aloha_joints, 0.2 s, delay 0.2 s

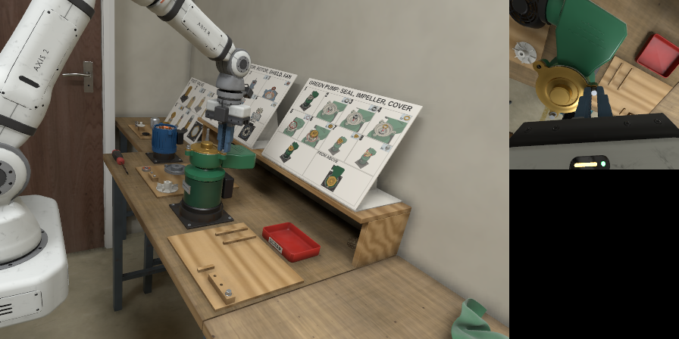R joints -11 22 98 -1 60 159, 572 102 1006, 0 -1 -100, 55 -84 1, 9. Torso joints 455. Camera 137 -709 1292, 52 78 -35, 85 -51 14
[-0.200, 0.381, 1.715, -0.010, 1.052, 2.769, 0.08, 0.455]

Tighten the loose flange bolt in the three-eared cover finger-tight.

[-0.199, 0.381, 1.712, -0.007, 1.055, 2.775, 0.22, 0.455]
